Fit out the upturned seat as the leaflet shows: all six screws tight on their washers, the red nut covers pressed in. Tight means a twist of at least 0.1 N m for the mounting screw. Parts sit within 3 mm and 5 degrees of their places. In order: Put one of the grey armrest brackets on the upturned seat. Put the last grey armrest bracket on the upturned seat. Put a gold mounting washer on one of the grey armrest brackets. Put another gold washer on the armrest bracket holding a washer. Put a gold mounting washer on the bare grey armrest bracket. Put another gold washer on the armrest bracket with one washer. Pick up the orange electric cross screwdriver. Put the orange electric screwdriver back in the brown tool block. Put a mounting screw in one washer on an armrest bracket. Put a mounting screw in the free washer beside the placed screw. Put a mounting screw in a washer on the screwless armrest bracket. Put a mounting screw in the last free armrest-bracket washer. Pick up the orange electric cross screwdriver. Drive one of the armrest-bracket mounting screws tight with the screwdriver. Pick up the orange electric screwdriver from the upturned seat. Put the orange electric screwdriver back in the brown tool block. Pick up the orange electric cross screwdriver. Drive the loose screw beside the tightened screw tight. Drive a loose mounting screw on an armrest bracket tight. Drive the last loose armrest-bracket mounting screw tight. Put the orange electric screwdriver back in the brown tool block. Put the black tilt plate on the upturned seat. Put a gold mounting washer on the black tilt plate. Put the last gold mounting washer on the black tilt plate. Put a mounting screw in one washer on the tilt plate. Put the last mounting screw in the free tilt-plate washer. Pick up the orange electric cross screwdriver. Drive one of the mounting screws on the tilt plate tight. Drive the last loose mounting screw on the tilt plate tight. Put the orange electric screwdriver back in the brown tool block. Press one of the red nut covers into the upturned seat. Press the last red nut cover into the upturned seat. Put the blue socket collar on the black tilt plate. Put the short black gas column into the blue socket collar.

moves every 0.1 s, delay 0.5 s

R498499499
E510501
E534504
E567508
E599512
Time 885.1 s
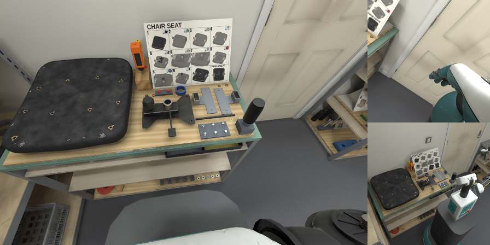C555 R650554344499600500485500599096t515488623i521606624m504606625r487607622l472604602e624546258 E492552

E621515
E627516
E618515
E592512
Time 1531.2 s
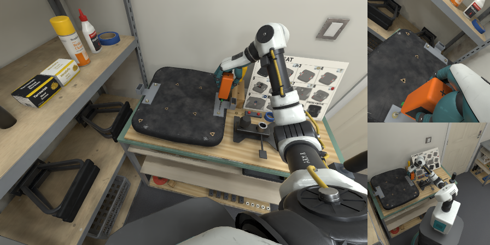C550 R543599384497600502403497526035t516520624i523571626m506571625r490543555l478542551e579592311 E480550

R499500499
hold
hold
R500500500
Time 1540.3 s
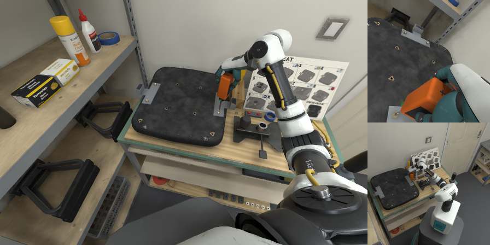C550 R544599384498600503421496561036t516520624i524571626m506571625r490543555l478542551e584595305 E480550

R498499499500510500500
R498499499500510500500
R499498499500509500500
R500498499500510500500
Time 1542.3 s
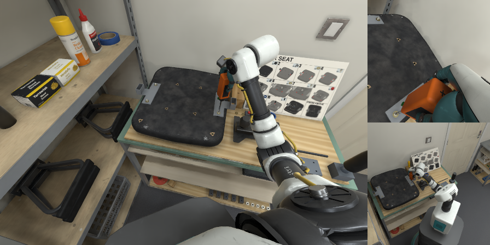C550 R544600383500600504479496598036t515520624i524570625m506571625r490543555l478542551e570606303 E480550

R498499499500510500500
R499499499500510500500
R499499499500510500500
R499499499500510500500
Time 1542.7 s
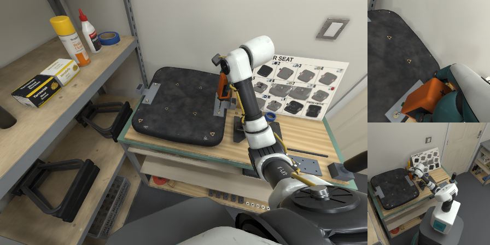C550 R545599384500600504492496600036t515520624i524570625m506571625r490543555l478542551e564608304 E480550

R499498499500510500500
R499499499500510499500t505535489
R499499499500509500500
R499499498500509500500
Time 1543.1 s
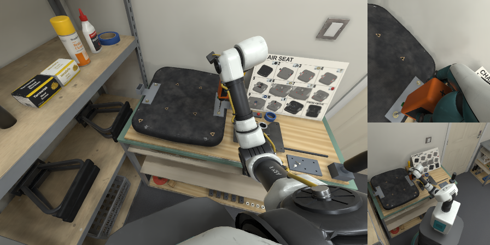C550 R545600383500600504506496600036t515520624i524570625m506571625r490543555l478542551e557610305 E480550

R500499498500509500500
R499499498500506499500
R499499499
hold
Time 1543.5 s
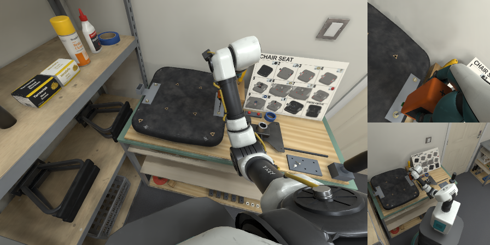C550 R545600383501600503520496598036t515520624i524570625m506571625r490543555l478542551e551611306 E480550

hold
hold
hold
hold
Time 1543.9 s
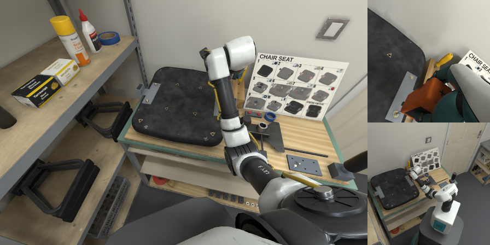C550 R545600383502600503530496595036t516520624i524570625m506571625r490543555l478542551e546611306 E480550

hold
hold
hold
Rt502535489
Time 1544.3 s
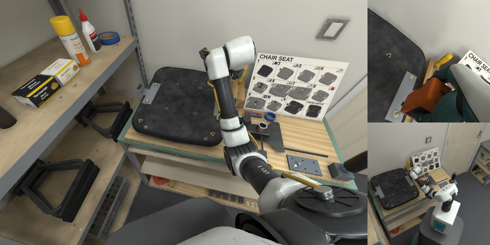C550 R545600383502600503530496595036t516520624i524570625m506571625r490543555l478542551e546611306 E480550

hold
hold
hold
Rt506535488i498483495
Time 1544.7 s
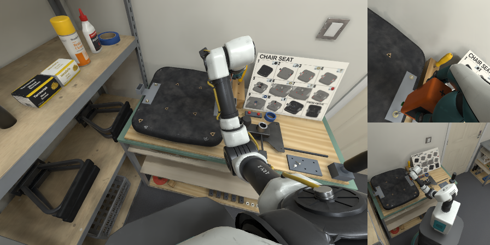C550 R545600383502600503530496595036t516520624i524570625m506571625r490543555l478542551e546611306 E480550

hold
hold
hold
hold
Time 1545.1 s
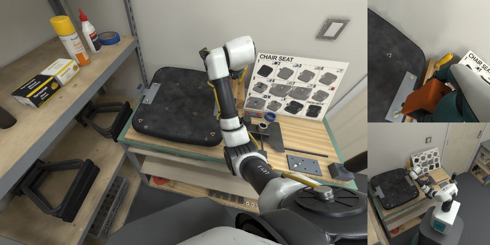C550 R545600383502600503530496595035t513520624i524570625m507571625r490543555l478542551e546611306 E480550

hold
Rt508535488
hold
hold
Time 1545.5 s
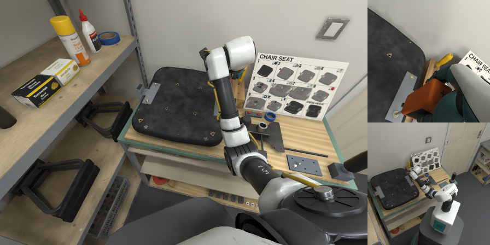C550 R545600383502600503530496595035t513520624i524570625m507571625r490543555l478542551e546611306 E480550

hold
R499498499
hold
hold
